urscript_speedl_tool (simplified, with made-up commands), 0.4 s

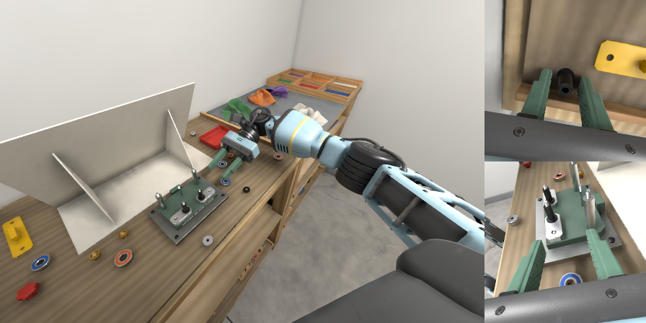R -68 352 360, -63 37 -68, -74 0 67, 49. L -647 398 225, 0 100 1, 79 0 -61, 32. Base. Camera 1289, 0 66 75, 100 0 0

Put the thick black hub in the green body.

right: speedl(in_tool([0.000, 0.000, 0.000, 0.00, 0.00, 0.00]), a=5)
right: rq_move(142)
left: speedl(in_tool([0.000, 0.000, 0.002, 0.00, 0.00, 0.00]), a=5)
left: rq_move(255)
set_base([0.000, 0.000, 0.000])
